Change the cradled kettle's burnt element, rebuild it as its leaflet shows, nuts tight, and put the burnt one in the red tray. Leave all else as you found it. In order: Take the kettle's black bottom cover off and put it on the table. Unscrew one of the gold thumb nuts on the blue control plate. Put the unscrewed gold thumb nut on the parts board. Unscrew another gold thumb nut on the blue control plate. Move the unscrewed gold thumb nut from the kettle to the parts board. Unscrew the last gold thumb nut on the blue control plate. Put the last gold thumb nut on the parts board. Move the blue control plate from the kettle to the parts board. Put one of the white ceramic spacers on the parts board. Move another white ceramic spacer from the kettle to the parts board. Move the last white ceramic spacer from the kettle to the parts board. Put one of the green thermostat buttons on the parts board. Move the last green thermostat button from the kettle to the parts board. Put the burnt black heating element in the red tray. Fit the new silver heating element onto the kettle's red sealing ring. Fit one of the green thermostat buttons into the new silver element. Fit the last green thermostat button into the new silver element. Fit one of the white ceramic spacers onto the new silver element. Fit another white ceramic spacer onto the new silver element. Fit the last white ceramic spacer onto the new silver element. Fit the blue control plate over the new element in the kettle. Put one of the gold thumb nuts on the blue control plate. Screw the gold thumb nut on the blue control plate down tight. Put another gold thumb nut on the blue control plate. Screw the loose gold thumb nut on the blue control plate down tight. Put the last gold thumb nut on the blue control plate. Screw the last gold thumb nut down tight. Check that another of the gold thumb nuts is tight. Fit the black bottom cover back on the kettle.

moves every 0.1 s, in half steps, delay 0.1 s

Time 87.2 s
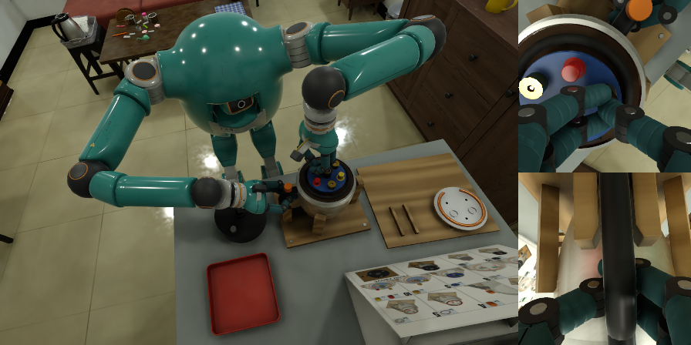C557 R501665331582554516481500598000t500508640i512503643m488501643e380630333 L517638340500600500415500553000t500504643i512497645m488498645e574592386

L497516497500378500500e500492506
L499516496500378500500e499490504
Rm500479488 L499516496500378497500e499490504
L499516496500378497500e497486506
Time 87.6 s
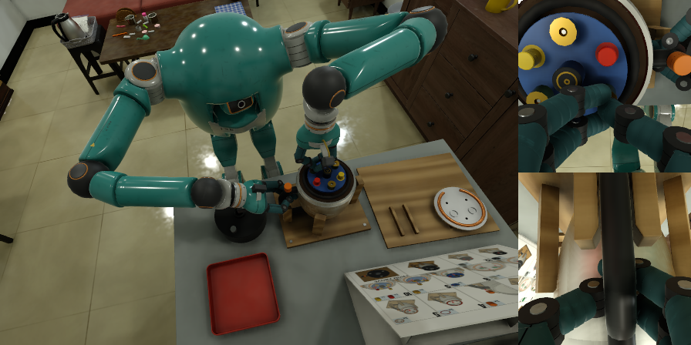C557 R501665331582554516481500598000t500508640i512503643m488501643e380630333 L516638341500600500405500467000t500503643i512497645m488498645e573589388

L500516494500378497500
L500516494500378500500m500508497
L501516496500378500500
L501516496500378497500t500497499i500502499m500505499
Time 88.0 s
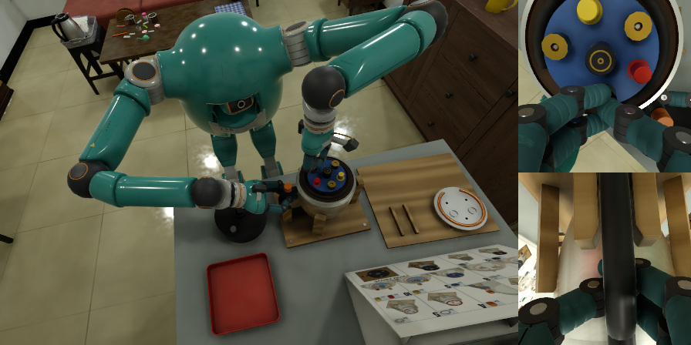C557 R501665331582554516481500598000t500508640i512503643m488501643e380630333 L516638341499600500466499406000t500503643i512496645m488498645e573586389

L501516496500378497500t500498500i500501500m500504500
L501516496501378499500m500502500
L503516497501378499500t500497499i500502499m500503499
L503518497501378499500t500496499i500503499m500504499e494484506
